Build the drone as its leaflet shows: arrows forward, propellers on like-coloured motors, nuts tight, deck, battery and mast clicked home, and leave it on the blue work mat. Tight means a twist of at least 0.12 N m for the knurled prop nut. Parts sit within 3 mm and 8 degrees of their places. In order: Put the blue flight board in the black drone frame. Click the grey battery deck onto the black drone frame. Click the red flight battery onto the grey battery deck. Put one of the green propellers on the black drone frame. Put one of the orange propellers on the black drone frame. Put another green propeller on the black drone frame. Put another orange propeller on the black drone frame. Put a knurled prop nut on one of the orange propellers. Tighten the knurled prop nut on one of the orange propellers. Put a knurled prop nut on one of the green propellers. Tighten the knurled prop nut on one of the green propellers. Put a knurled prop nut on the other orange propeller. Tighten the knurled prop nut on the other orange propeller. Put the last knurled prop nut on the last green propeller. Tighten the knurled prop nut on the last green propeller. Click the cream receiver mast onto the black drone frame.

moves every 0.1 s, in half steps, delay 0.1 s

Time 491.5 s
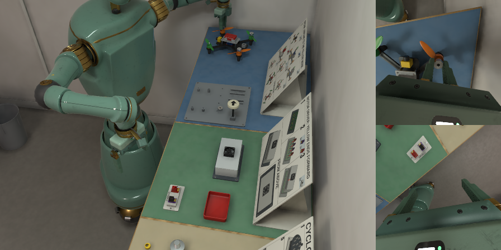C543 R441732462500600501441501420110e377686494 L536767733500600504555497584021e463728740

L500498500500500500509
hold
hold
L500500500500498500500
L500500500500486500500
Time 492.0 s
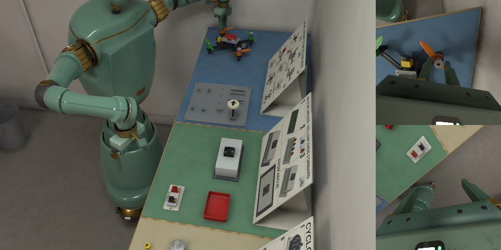C543 R441732462500600501441501420110e377686494 L536767733500600504555497584030e464728740

L500500500500466500500
L500500500500436500500e498482506
L499500502500412500500
L497498501498402499500e493478507
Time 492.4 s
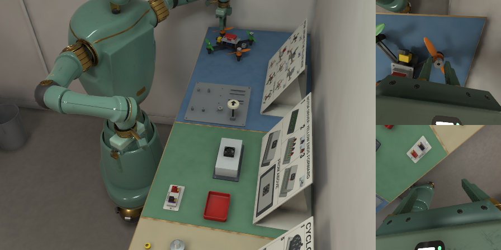C543 R441732462500600501441501420110e377686494 L536767734499600503522497597030e463724742

L498498499498400499500
L500500500500398500500e498476506
L502500501500400500500
L500500500500400500500e498472506
